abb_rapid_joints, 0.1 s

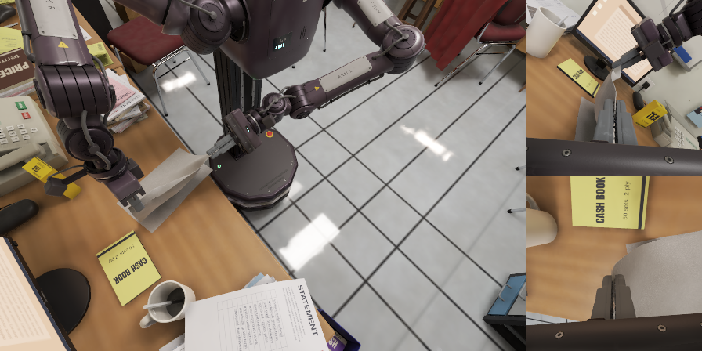R joints 45 137 -63 121 -54 18 -6, 249 -566 163, 20 -7 -98, -97 -13 -19, 2. L joints 82 -7 -117 104 21 -22 -63, 244 -351 179, 2 -99 -14, -78 -10 62, 2. Torso joints 629. Camera 577 -499 712, -33 34 -88, 64 77 6
T_ROB_R: MoveAbsJ [45.3,136.8,-63.0,121.3,-54.4,18.3,-5.7], vmax, fine, tool0;
T_ROB_R: g_MoveTo 2.2;
T_ROB_L: MoveAbsJ [82.2,-7.3,-117.3,103.8,21.1,-22.4,-63.0], vmax, fine, tool0;
T_ROB_L: g_MoveTo 1.8;
Set_torso [628.7];

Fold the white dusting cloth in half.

T_ROB_R: MoveAbsJ [54.3,141.0,-61.5,122.8,-60.3,20.5,-6.7], vmax, fine, tool0;
T_ROB_R: g_MoveTo 4.4;
T_ROB_L: MoveAbsJ [90.8,-8.0,-112.9,107.8,15.3,-25.9,-65.4], vmax, fine, tool0;
T_ROB_L: g_MoveTo 0.9;
